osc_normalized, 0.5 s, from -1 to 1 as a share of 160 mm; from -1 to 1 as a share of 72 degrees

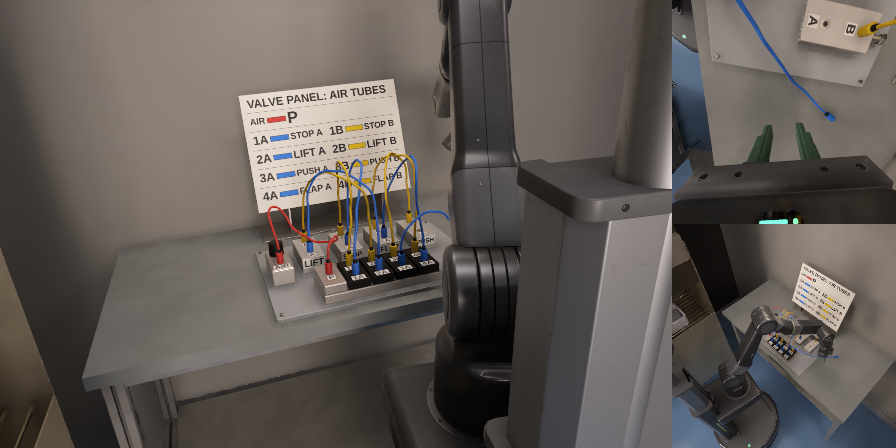R 579 -214 130, 4 -10 -99, 92 39 0, 32. Base. Camera -451 244 523, 92 -9 -38, -13 -99 -7

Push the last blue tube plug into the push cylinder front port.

[0.621, -0.025, -0.225, -0.201, -0.150, 0.355, 0.42, 0.000, 0.000, 0.000]
